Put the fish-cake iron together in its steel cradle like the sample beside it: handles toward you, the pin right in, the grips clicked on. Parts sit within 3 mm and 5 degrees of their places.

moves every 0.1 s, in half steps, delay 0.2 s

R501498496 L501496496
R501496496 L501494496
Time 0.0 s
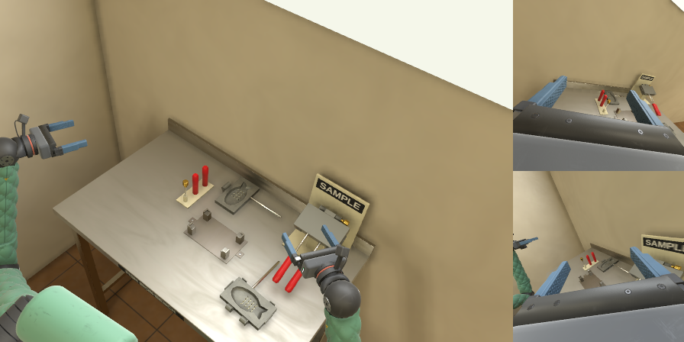C546 R564750432465507593594507534110e600859330 L393750514582507557557491419110e323865451

R499488497e498494503 L499488497e500492500
R499480497e496484502 L499478497e503482499
R501470496e496476502 L501468496e503474499
R501464496e496468502 L501462496e501466498
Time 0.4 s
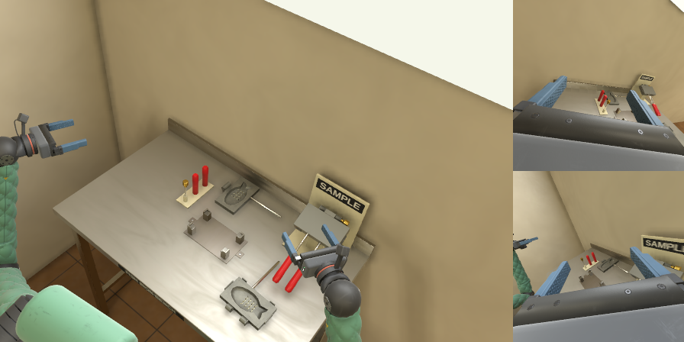C546 R564749432465507593594507534110e600859330 L393749514582507557557490419110e323864451

R499456497e498462503 L501456496e500460500
R501446498e501454506 L499446497e498450503
R501444496e503452507 L499444497e497448505
R501448496e501454506 L501446496e498452506
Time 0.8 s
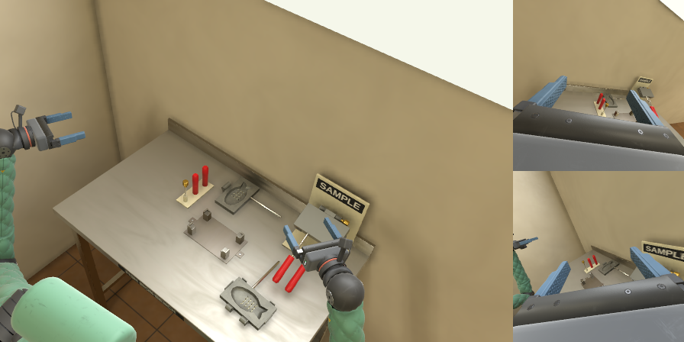C546 R564741432465507593594507534110e600851330 L393741513582507557557490419110e323856451

R501454496e499460504 L501452496e501456503
R502460497e496464502 L502458497e501462498
R499458497e496464502 L499458497e501462498
R499454497e498460503 L499454497e502458501
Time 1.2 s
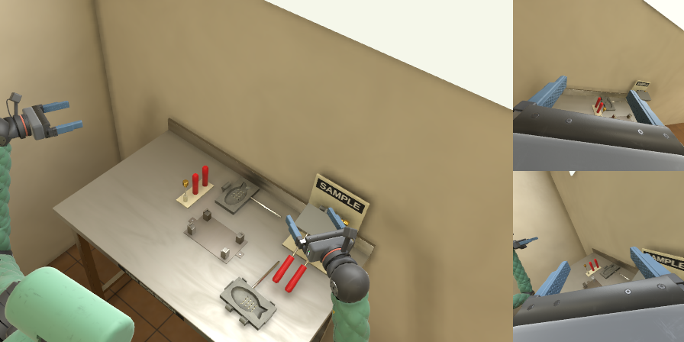C546 R564730432465507593594507534110e601841331 L393730513582507557557490419110e322846452

R501456496e496462502 L501454496e502460501
R501454496e498460503 L501454496e502458501
R501456496e496462502 L501456496e500460500
R501458496e496464502 L501458496e501462498
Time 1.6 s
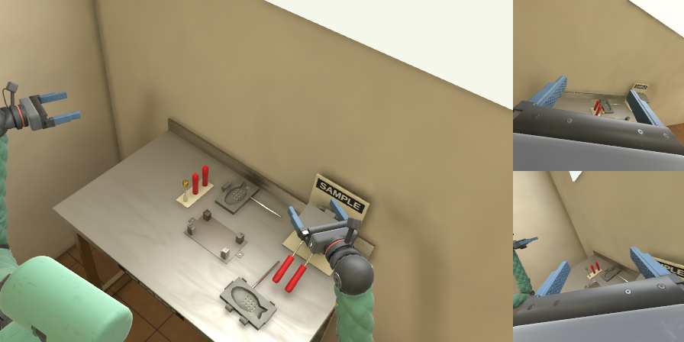C546 R564722432465507593594507534110e601832331 L393722514582507557557490419110e322837452

R501456496e496462502 L501454496e502458501
R501456496e496462502 L499454497e502460501
R501456496e498460503 L499454497e500458500
R499458497e496462502 L501456496e501460498
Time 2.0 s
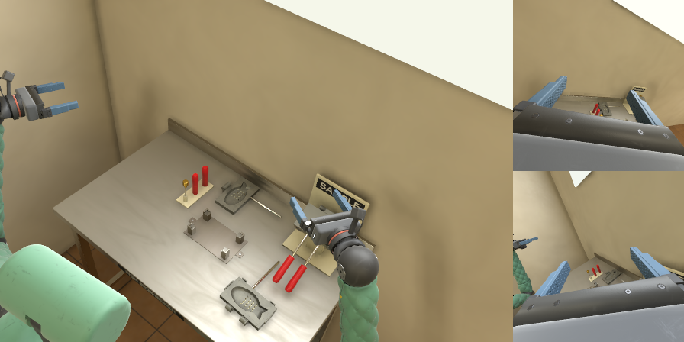C546 R564712432465507593594507534110e600823331 L393713513582507557557490419110e322828451

R499452497e498458503 L501452496e502456501
R501454496e498458503 L501452496e502456501
R502454497e498460503 L501454496e500458500
R502458497e496462502 L501456496e501460498
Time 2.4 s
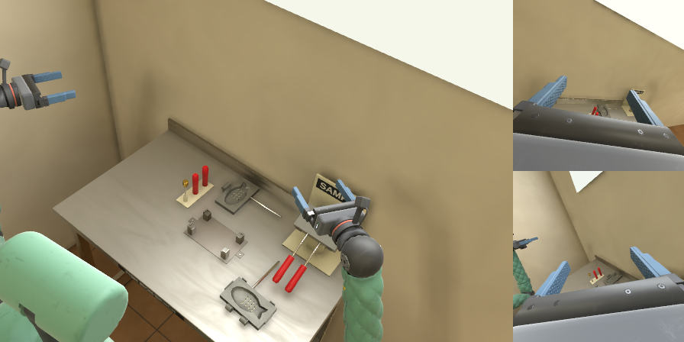C546 R564703432465507593594507534110e600814331 L393703514582507557557490419110e322819451

R501456496e496462502 L501456496e503460499
R501452496e498458503 L501450496e502456501
R501452496e498458503 L501450496e502456501
R501456496e498460503 L501454496e500458500
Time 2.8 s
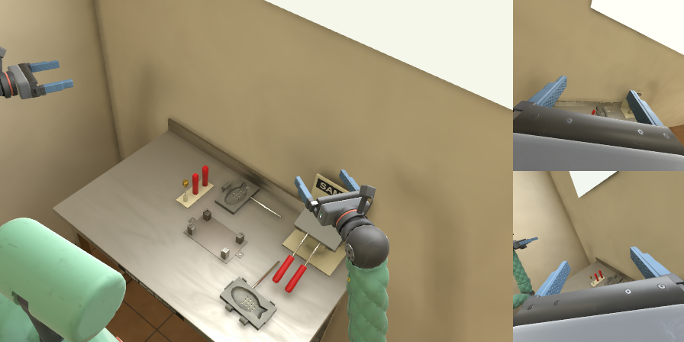C546 R564694432465507593594507534110e600805331 L393694514582507557557490419110e322810451

R501456496e498462503 L501456496e500460500
R501460496e496464502 L499460497e503462499
R501468496e492472497 L499468497e506470495
R501478496e491480499 L501476496e506480495
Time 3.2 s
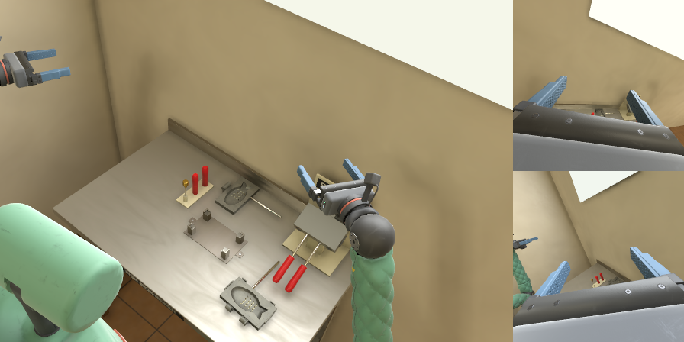C546 R564685432465507593594507534110e600795331 L393685513582507557557490419110e322800451

R501486496e494492501 L502484494
L501492496
hold
hold
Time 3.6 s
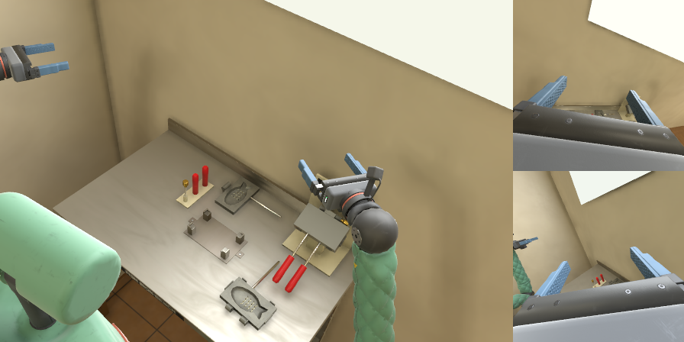C546 R564681432465507593594507534110e600791330 L393682513582507557557490419110e323796450

hold
hold
R496516495496500495500
R491540496490500490500
R483574493479502481500
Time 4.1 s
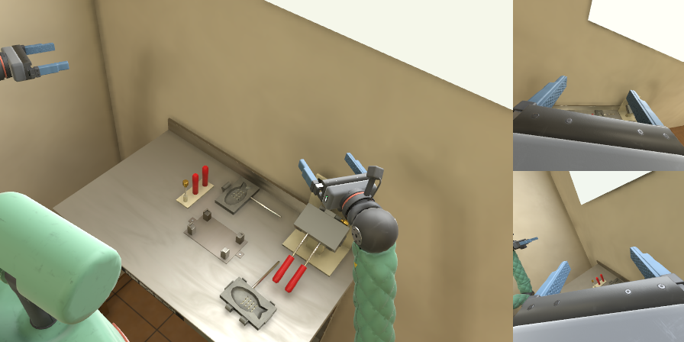C546 R564681432465507593594507534110e600790330 L393682514582507557557490419110e323796450

R476604493471502472500
R473622493466500469500e515494450
R473628493464500468500e514494459
R472628491464498468500e514488466
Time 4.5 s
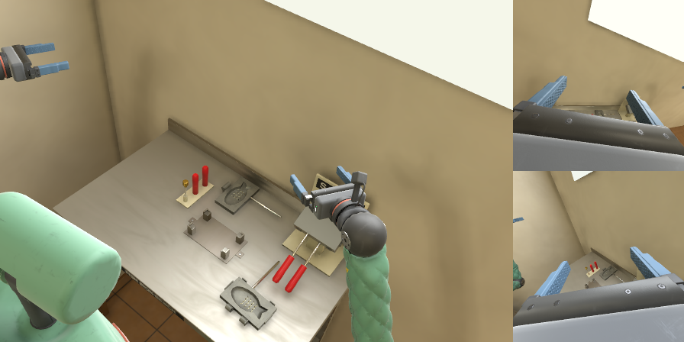C546 R561697432468525591594499533110e602790321 L393681514582507557557490419110e323796450

R472628491462498467500e514484473
R475626490461498468500e510484485
R474630489461496468500e508486496
R473628486460494470500e505492506
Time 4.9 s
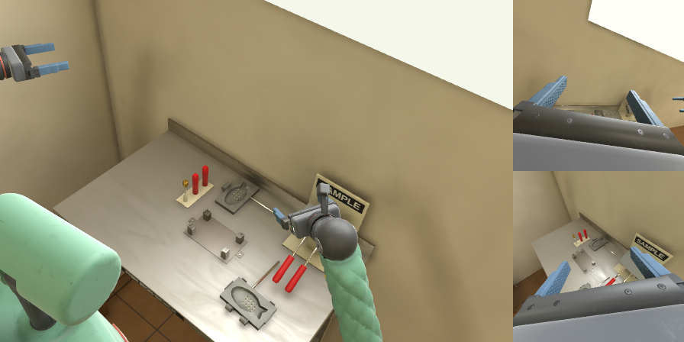C546 R555725431477555581592485536110e605788312 L393681514582507557557490419110e323796450

R473628486459492471500e502494518
R475622487458492473500e498498528
R473624486458492473500e507482529
R471624485457490475500e521456529
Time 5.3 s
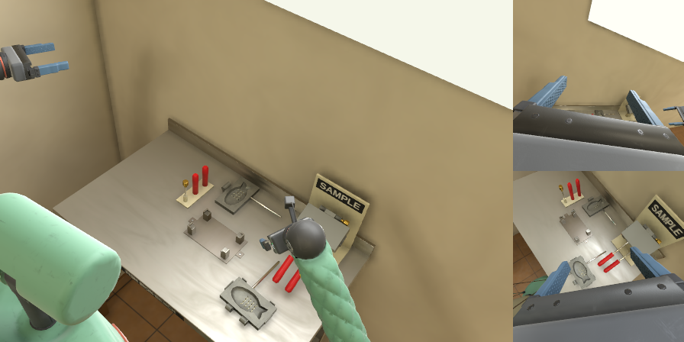C546 R549754430490579560586477545110e607786311 L393681514582507557557490419110e323796450

R474622485457490478500e528442537
R473620486457488478500e528432551
R471618485458488480500e525422566
R471618485457488482500e518416583
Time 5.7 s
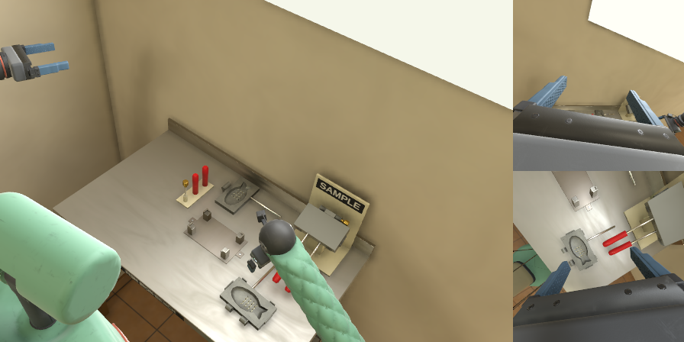C546 R543781427504595532578478558110e610778317 L393681514582507557557490419110e323796450

R473618483455488484500e508418598
R474614485455490484500e495426609 L501496496
R476602486459490486500e481444608
R482574487470492491500e477472582
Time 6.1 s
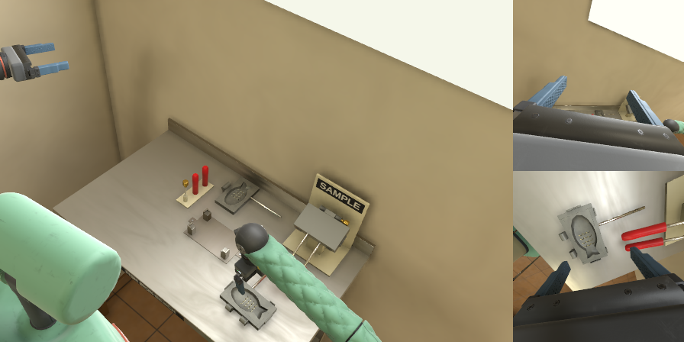C546 R537808425517599501570488571110e614761334 L393682514582507557557490419110e323796450

R489546492482496495500e481486555
R495522494492498497500e487494532
Re494496515
hold
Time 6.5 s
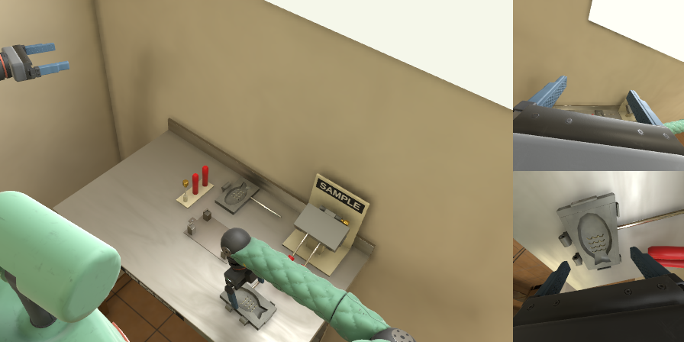C546 R533826423525594479565500576110e611753350 L393682514582507557557490419110e323796451

hold
hold
hold
R499496497
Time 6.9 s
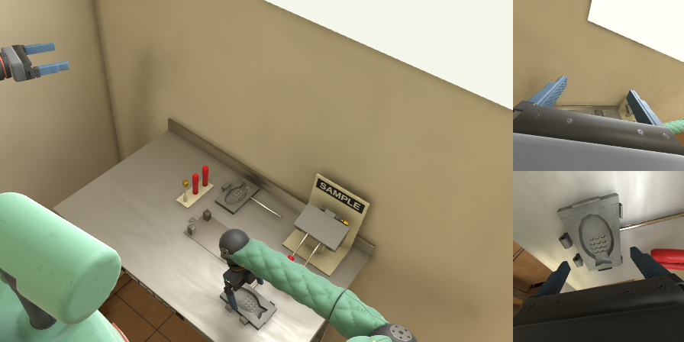C546 R533826423526594478565500576110e611752352 L393681513582507557557490419110e323796451

hold
R501496496
hold
hold
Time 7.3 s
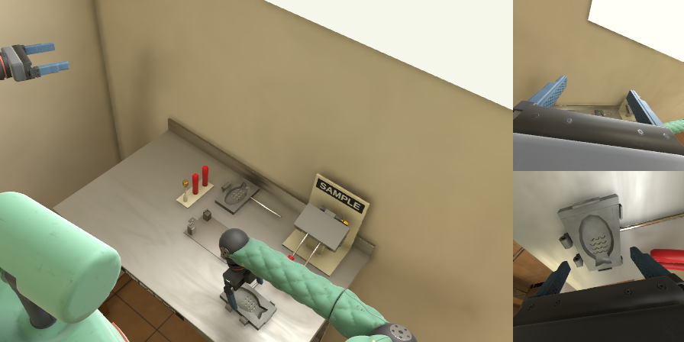C546 R533826423526594478565500576110e611752352 L393682514582507557557490419110e323796451

hold
R501510498
R502522501
R503534499498500499500
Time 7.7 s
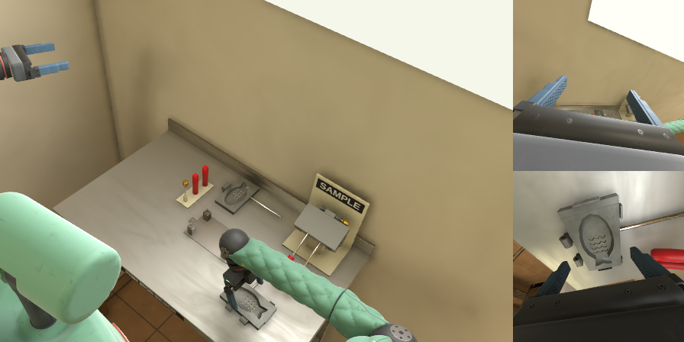C546 R533826423526594478565500576110e611752351 L393681514582507557557490419110e323796451

R505538496
R507536493
R508528491
R506520492
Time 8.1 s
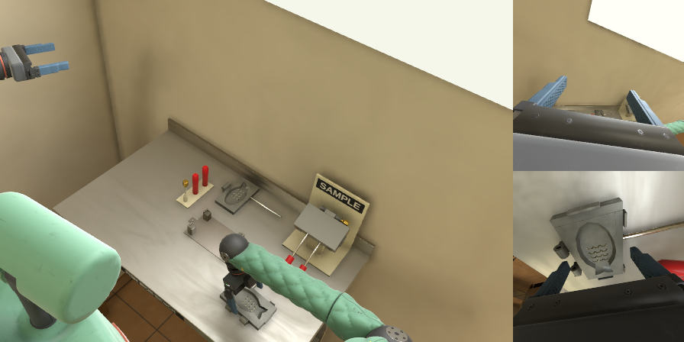C546 R533834423526594477565500576110e610755352 L393682514582507557557490419110e323796451

R505512493
hold
hold
R499498497500500500460
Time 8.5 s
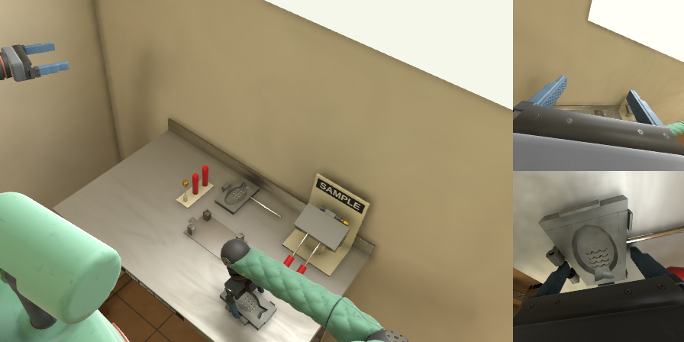C546 R535838422526594477565500576110e610757350 L393681514582507557557490419110e323796451

R499498497500500500460
R499498497500500500460
R501498498502500501460
R501498498502500501490
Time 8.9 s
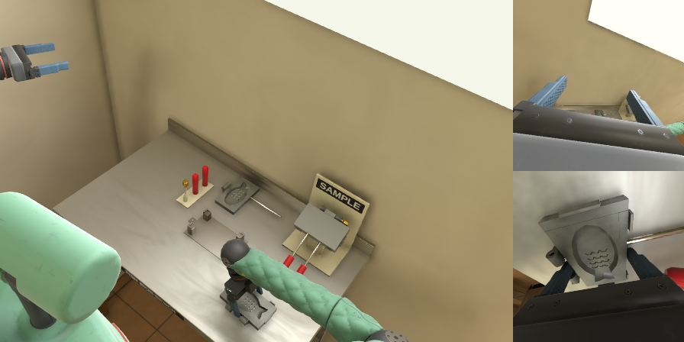C546 R535838422526594477565500576092e610757350 L393682514582507557557490419110e323796451

R501498498500500500490
R501498498500500500490
hold
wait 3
R499488497
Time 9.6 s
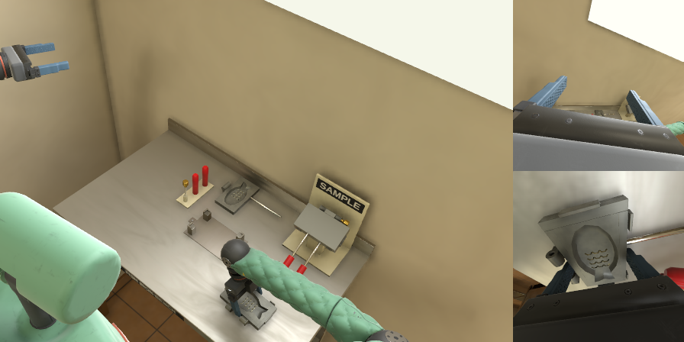C546 R535838422526594477565500576092e610757350 L393682514582507557557490419110e323796451

R499476497
R498452499502504501500
R498432503504508501500
R494410515507518500500
R490402525510530500500e505446525
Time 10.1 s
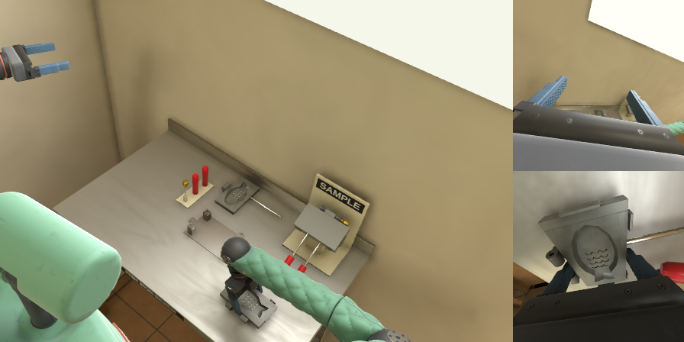C546 R535834422526594478566500575092e610756350 L394682514582507557557490419110e323796451

R488394535514542500500e503428534
R488390542517548500500e501438530
R485390546517554500500e496462527
R487396547517556500500e498450528
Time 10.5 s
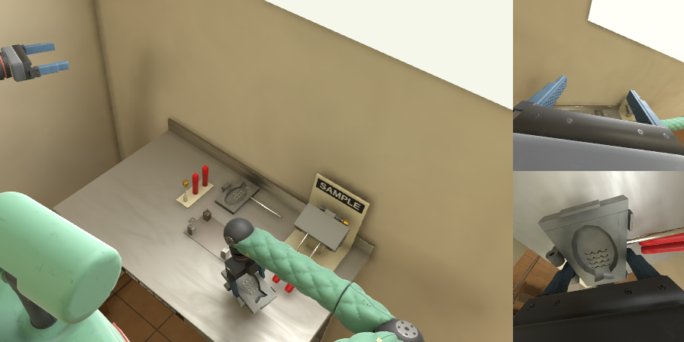C546 R533815428521596480580495560092e612745353 L393681514582507557557490419110e323796451

R487410547517556500500e497432532
R486418549516556501500e493446531
R484436547515556503500e488480528
R486452549515558503500e486496527
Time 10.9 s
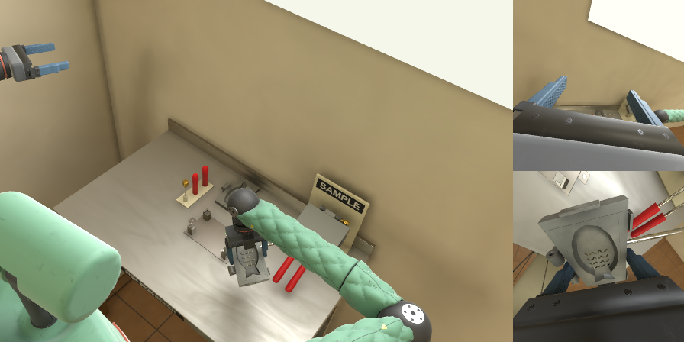C546 R530794438514598485597490521092e612733358 L394681514582507557557490419110e323796451

R486470549514558505500e483508527
R484478547514558505500e485512526
R485486546511558505500e486512524
R485490546510558507500
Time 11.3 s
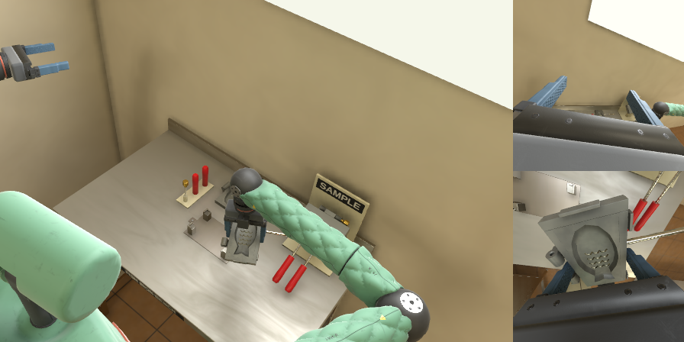C546 R526784449506599491597492477092e610730362 L393682514582507557557490419110e323795450

R484488547509558508500
R484488547509558508500
R485490546506556509500
R487490547505558511500
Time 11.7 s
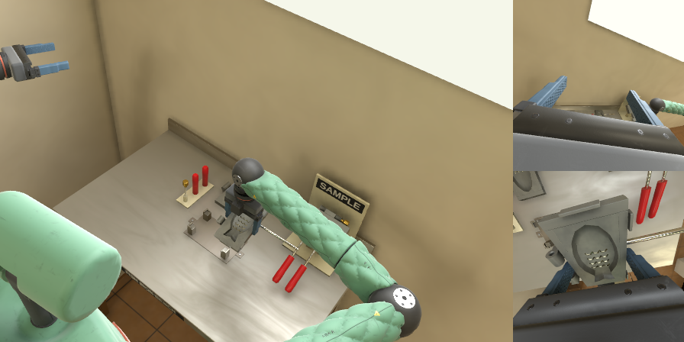C546 R523782460498600498578500437092e607733366 L393682514582507557557490419110e323795451

R487494547504558512500
R485502546504558512500
R485518546503556514500e470552526
R485530546503558514500e468564522
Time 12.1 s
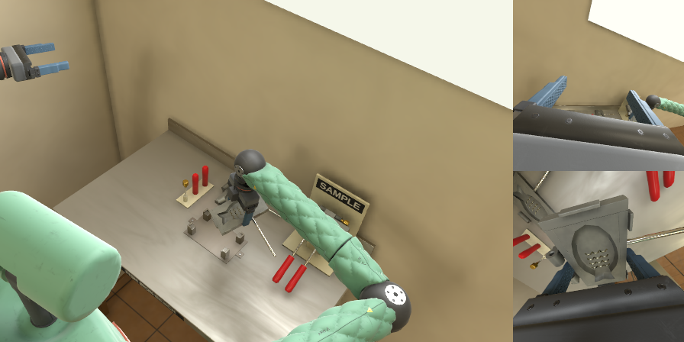C546 R520782471491599504543507410092e604737370 L393682514582507557557490419110e323795451

R485548546500558514500e469560520
R485562546499556516500
R485578546497556518500
R484588547497556518500
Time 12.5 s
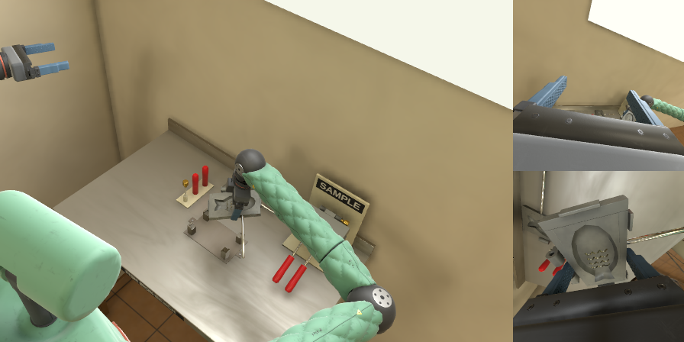C546 R517789482483598510500510401092e599748374 L393681514582507557557490419110e323795451

R486590544497554518500
R487586540497550518500
R489570529498540513500
R495542518500524507500
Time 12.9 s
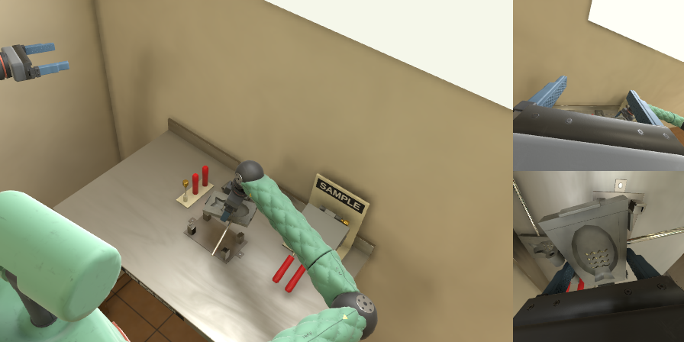C546 R513808493476596516459505409092e592762375 L393682514582507557557490419110e323795451

R497516508501512503500
R498502499
hold
hold
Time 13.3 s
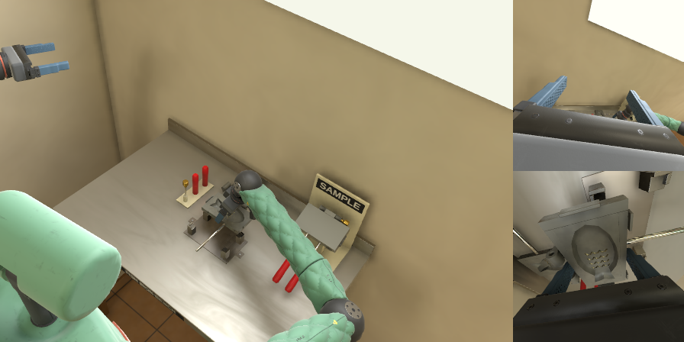C546 R512819498473594520440500420092e588771376 L393682514582507557557490419110e323795451

hold
hold
hold
R501492496
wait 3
R495494487499500502500
R485496475496500502500
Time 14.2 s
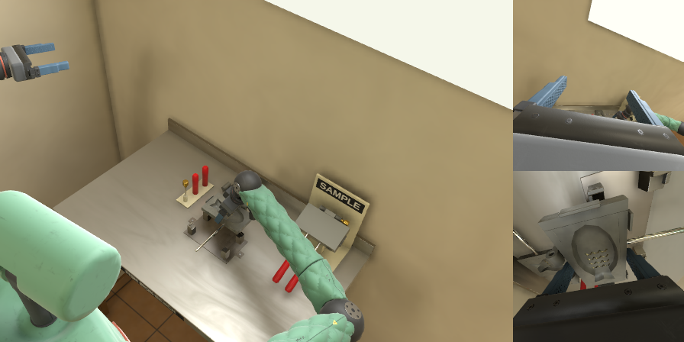C546 R512819498473594520440500420092e588771375 L393682514582507557557490419110e323795451

R474498457493500503500
R463500445491500503500
R464506446491500503500
R474512457492500502500
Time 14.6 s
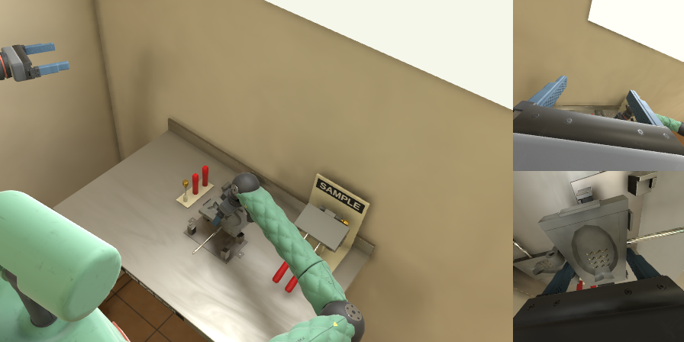C546 R509820493472594518440497420092e588772374 L393682514582507557557490419110e323795451

R487514476
R495512489
R501510498
R501510498
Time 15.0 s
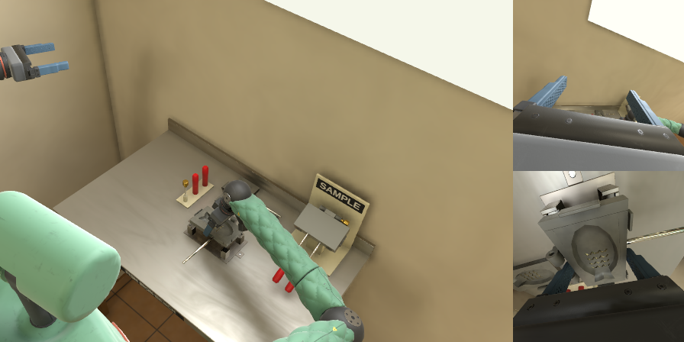C546 R503823485472595512440492421092e588775372 L393681514582507557557490419110e323795451

R498504499
R497496498
R496494499502500501500
R497494501
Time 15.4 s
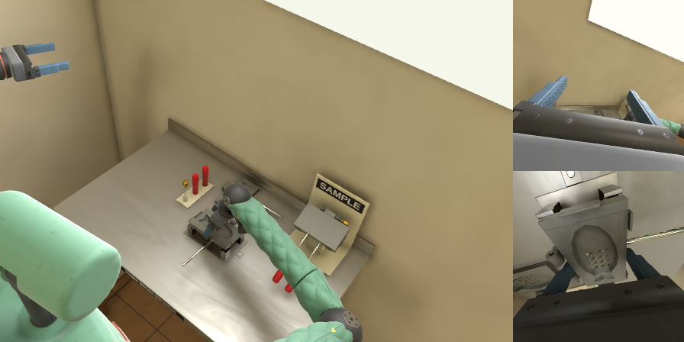C546 R503826485471595512440492421092e587776372 L393682514582507557557490419110e323795451

R500496500502500504500
R500498500504500505500
R501498498504500505500
R503496499502498504500
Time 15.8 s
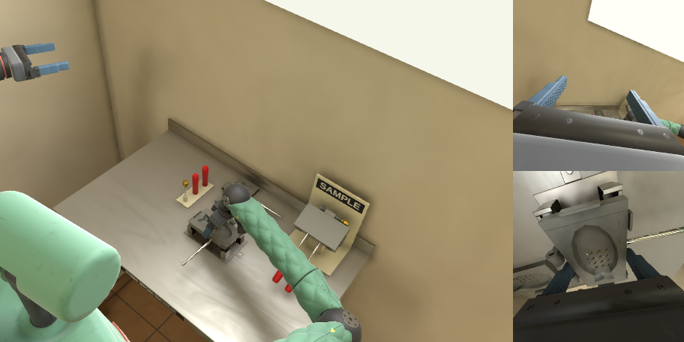C546 R502826486470595513440492421092e587777372 L393681514582507557557490419110e323795451

R504494501
R504494501502500501500
R503496499506500499500
R501498498508500496500
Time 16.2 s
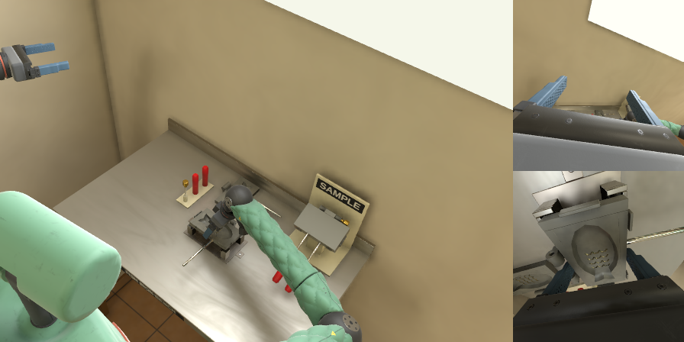C546 R503827486468594514440492420092e587778370 L393682514582507557557490419110e323795451

R502496497508500496500e498494506
R504496498504500498500
R502496497504500498500
R501498496505500496500
